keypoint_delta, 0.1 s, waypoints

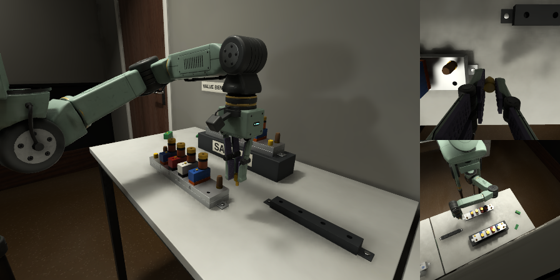R 67 218 427, 2 100 0, 65 -1 -76, 13. Base. Camera 1175, 0 32 95, 100 -1 0

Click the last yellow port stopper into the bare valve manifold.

R442515530500500495492500505 B500500500
